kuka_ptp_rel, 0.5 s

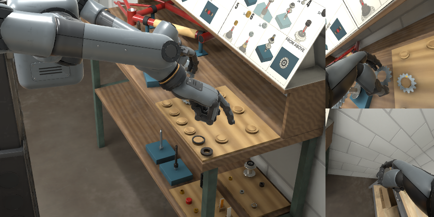R joints 64 147 -75 140 -96 36 -135, 378 -388 363, 9 -3 -100, 94 -34 9, 0, tips 35 77 95, 30 110 121, 6 40 65, -13 38 60. L joints 15 55 -48 111 10 -80 96, 520 286 97, -1 -1 -100, -78 -63 1, 62, tips 17 -6 123, 27 -85 125, 6 -84 124, -13 -42 59. Torso joints 793. Base. Camera 53 -1368 1094, 19 81 -56, 97 -22 0

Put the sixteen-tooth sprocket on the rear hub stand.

L: PTP_REL {A1 -2.95, A2 2.99, A3 3.70, A4 3.51, A5 1.51, A6 -2.27, A7 1.92}
L: GRIP(46.9)
